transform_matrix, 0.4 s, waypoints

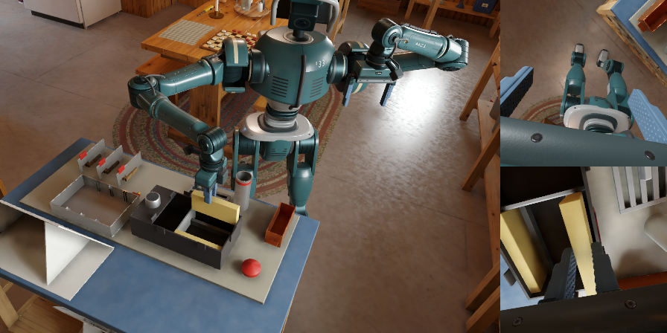R 442 -312 169, 0 0 -100, -86 51 0, 20. L 317 149 418, 0 0 -100, 0 -100 0, 110. Base. Camera 1257 -388 1000, -74 17 -65, 14 99 9
right matrix: -0.505 -0.863 0.001 0.442 -0.863 0.505 -0.003 -0.312 0.002 -0.002 -1.000 0.169; gripper: 0.020
left matrix: 1.000 0.001 0.000 0.317 0.001 -1.000 0.000 0.149 0.000 0.000 -1.000 0.418; gripper: 0.110
base: 0.000 0.000 0.000

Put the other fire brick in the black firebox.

right matrix: -0.505 -0.863 0.002 0.441 -0.863 0.505 -0.002 -0.310 0.001 -0.003 -1.000 0.162; gripper: 0.000
left matrix: 1.000 0.000 0.000 0.317 0.000 -1.000 0.000 0.149 0.000 0.000 -1.000 0.419
